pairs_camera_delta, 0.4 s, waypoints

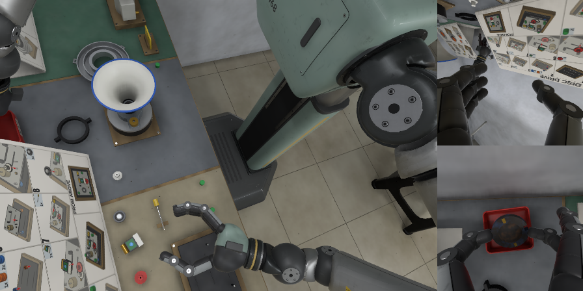R -550 -56 654, -62 45 65, -39 -89 24, 49, tips 0 -34 132, 23 78 145, 0 32 132, -23 87 141. L -88 177 558, -97 -25 1, -23 88 -41, 71, tips 0 45 145, 23 -43 147, 0 -44 147, -23 -44 147. Base. Camera 766, 20 -34 -92

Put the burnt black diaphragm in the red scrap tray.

R: position x=+0 y=+4 z=+6 rotation rx=+0.0 ry=-0.4 rz=-0.4 grip=-15 thumb thumb_x=+0 thumb_y=+5 thumb_z=-1 index index_x=+0 index_y=+0 index_z=+0 middle middle_x=+0 middle_y=-8 middle_z=-2 ring ring_x=+0 ring_y=+0 ring_z=+0 | L: position x=+0 y=+0 z=+0 rotation rx=+0.0 ry=+0.1 rz=+0.0 grip=+1 thumb thumb_x=+0 thumb_y=+0 thumb_z=+0 index index_x=+0 index_y=+0 index_z=+0 middle middle_x=+0 middle_y=+0 middle_z=+0 ring ring_x=+0 ring_y=+0 ring_z=+0 | base forward=+0 left=+0 turn_left=+0.0
